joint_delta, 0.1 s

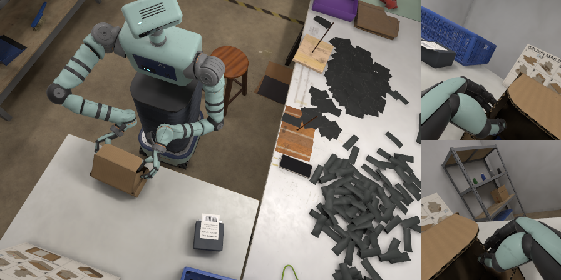R joints 87 36 -105 117 119 154 -38, 530 -102 850, 91 30 -29, 32 -95 1, 2, tips 14 31 105, 18 46 106, 4 45 105. L joints 22 19 -32 120 -13 -69 148, 543 88 853, 73 -61 -29, -64 -77 0, 22, tips 13 -23 104, 18 -58 105, 3 -57 105. Torso joints 174. Base. Camera 819 379 1992, -42 -4 -91, -30 95 10

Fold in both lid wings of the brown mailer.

R500500500500500499500498t500503499i499494498m500500499 L470515508545511492489500t500500500i499503499m500499500 B500500500
